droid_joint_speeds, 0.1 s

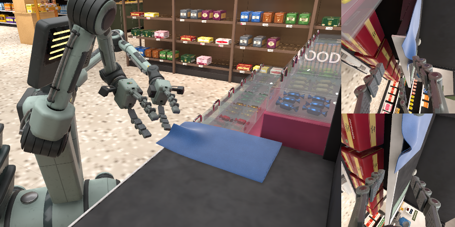R joints 155 9 -118 133 118 -109 63, 354 -194 986, 35 -84 -42, 26 -35 90, 62. L joints 120 42 -116 122 0 15 28, 442 -104 954, 4 -95 -32, 30 -30 91, 66. Torso joints 233. Camera 243 -920 1350, 21 89 -41, 97 -24 -1

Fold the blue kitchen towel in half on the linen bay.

[-0.20, -0.18, -0.15, 0.13, -0.13, 0.16, 0.20, 0.47, 0.01, 0.00, 0.00, 0.01, 0.01, -0.03, 0.01, 0.43, 0.000]
